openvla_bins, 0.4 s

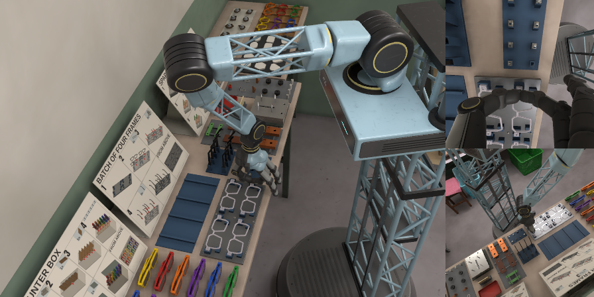R 110 123 1777, 7 71 70, 96 15 -24, 0, tips 0 -11 158, 30 95 176, 0 8 160, -30 95 176. Camera 1390, -7 -70 -71

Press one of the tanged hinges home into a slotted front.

127 129 128 128 128 128 0 128 128 128 128 128 128 128 128 128 128 128 128
